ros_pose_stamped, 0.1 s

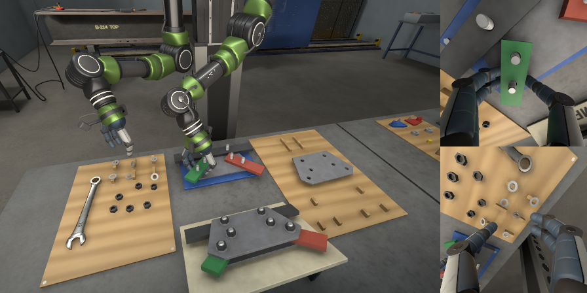R 354 -451 107, 0 0 -100, -82 -58 0, 55, tips 0 -37 146, 12 35 146, -12 35 146. L 440 -222 34, 0 -1 -100, 71 70 0, 34, tips 0 25 144, 12 -26 147, -12 -26 147. Base. Camera 927 -317 537, -73 25 -63, 29 96 4
right_pose: {position: {x: 0.3540, y: -0.4514, z: 0.1070}, orientation: {x: 0.887, y: -0.461, z: 0.000, w: 0.001}}
right_gripper: {position: 0.0550}
right_thumb: {thumb_x: 0.0000, thumb_y: -0.0367, thumb_z: 0.1457}
right_index: {index_x: 0.0115, index_y: 0.0355, index_z: 0.1464}
right_middle: {middle_x: -0.0115, middle_y: 0.0354, middle_z: 0.1465}
left_pose: {position: {x: 0.4400, y: -0.2219, z: 0.0343}, orientation: {x: 0.387, y: 0.922, z: -0.001, w: 0.003}}
left_gripper: {position: 0.0345}
left_thumb: {thumb_x: 0.0000, thumb_y: 0.0253, thumb_z: 0.1445}
left_index: {index_x: 0.0115, index_y: -0.0262, index_z: 0.1466}
left_middle: {middle_x: -0.0115, middle_y: -0.0264, middle_z: 0.1466}
base: {forward: 0.0000, left: 0.0000, turn_left: 0.000}

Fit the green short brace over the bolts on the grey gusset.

right_pose: {position: {x: 0.3540, y: -0.4515, z: 0.1070}, orientation: {x: 0.887, y: -0.461, z: 0.000, w: 0.002}}
right_gripper: {position: 0.0554}
right_thumb: {thumb_x: 0.0000, thumb_y: -0.0362, thumb_z: 0.1456}
right_index: {index_x: 0.0115, index_y: 0.0350, index_z: 0.1470}
left_pose: {position: {x: 0.4396, y: -0.2216, z: 0.0342}, orientation: {x: 0.387, y: 0.922, z: -0.001, w: 0.003}}
left_gripper: {position: 0.0374}
left_thumb: {thumb_x: 0.0000, thumb_y: 0.0268, thumb_z: 0.1445}
left_index: {index_x: 0.0115, index_y: -0.0288, index_z: 0.1466}
left_middle: {middle_x: -0.0115, middle_y: -0.0289, middle_z: 0.1466}
base: {forward: 0.0001, left: 0.0000, turn_left: 0.000}
